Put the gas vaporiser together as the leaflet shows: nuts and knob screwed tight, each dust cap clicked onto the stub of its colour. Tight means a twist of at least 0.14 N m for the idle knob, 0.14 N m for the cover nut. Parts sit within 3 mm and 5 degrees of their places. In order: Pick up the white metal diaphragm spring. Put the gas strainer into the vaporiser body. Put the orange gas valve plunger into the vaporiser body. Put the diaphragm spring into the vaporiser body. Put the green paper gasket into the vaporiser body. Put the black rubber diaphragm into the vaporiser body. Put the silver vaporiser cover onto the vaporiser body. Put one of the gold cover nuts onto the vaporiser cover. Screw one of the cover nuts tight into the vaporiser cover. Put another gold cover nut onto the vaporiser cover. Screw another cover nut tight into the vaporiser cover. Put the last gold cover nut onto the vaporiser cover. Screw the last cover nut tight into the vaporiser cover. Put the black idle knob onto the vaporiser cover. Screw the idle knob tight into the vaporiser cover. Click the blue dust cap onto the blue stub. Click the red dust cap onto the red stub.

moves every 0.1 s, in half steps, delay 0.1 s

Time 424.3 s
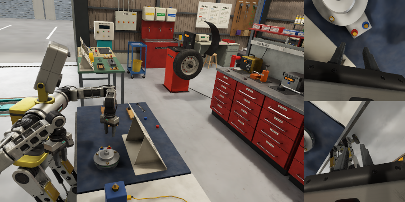C524 R410665440500600500461500408029e362641396 L445689538500600500413500549045e433645607

L471496568500466500500
L473496567501466502500
L475498571501468502500
L480502577500474500500
L486504583500478500500
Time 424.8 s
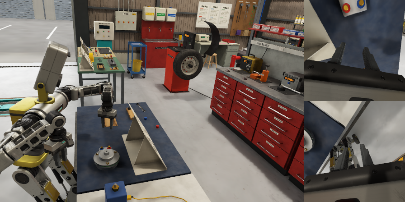C524 R410665440500600500461500408029e362641396 L438689557500600499402501520045e423646625

L492502587501480502500e437492565
L497502587501482502500
L499502588502482499500
L500504589502480499500
L502504589501480502500
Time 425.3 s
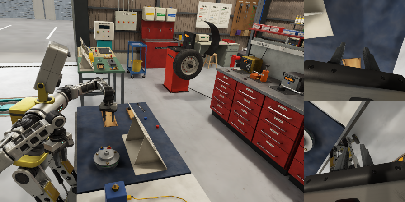C524 R410665440500600500461500408029e362641396 L436689581501600500400501502045e405645643

L502504589501480502500
L500500589500482500500
L501498591502482499500
L502500589502480499500
L505504587500480500500
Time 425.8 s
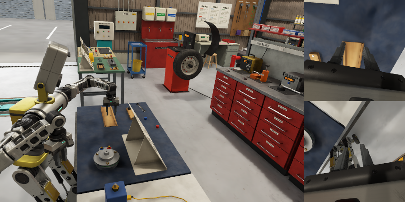C524 R409665440500600500461500408029e362641396 L436690605500600500401500484045e385645652

L513506588500482500500
L522506588500484500500
L527508585502484499500
L531512583502484499500
L530514586501486502500
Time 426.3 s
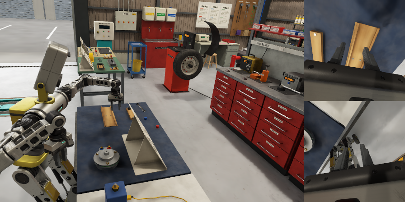C524 R410665440500600500461500408029e362641396 L441692628501600500405500468045e375645655

L530516586500486500500
L530514586502484499500
L529508584502484499500
L526506583502484499500
L527508585502484499500
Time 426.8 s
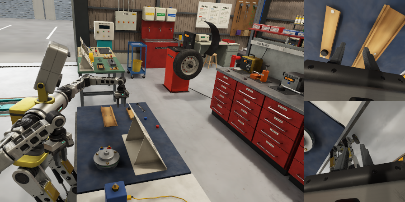C524 R410665440500600500461500408029e362641396 L449695651500600499411500454045e377645654

L529510584502484499500
L530510581500484500500e542500490
L533510580502486499500e554498487
L536510576502486499500
L530524561502488499500
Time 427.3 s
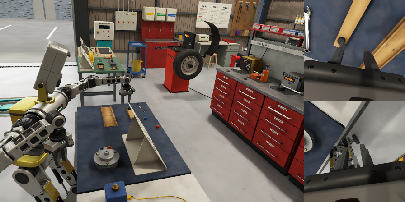C524 R409665440500600500461500408029e362641396 L457698674500600500418500442045e387646651

L521538541502492499500
L508546521502496499500
L503544505
L500526500
hold
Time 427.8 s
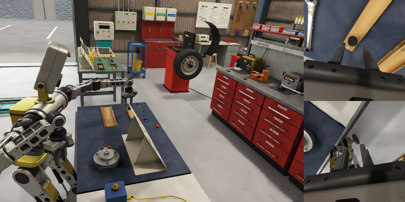C524 R410665440500600500461500408029e362641396 L460708681500600500422500438045e397649647

L500500500
hold
L500500500500500500495
L503502501
L504506500
L504508500
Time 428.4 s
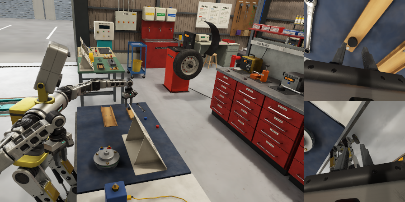C524 R410665440500600500461500408029e362641396 L460708682500600500422500438040e397650647

L506510499500500500496
L505510502
L504510503
L501510502
L503512501
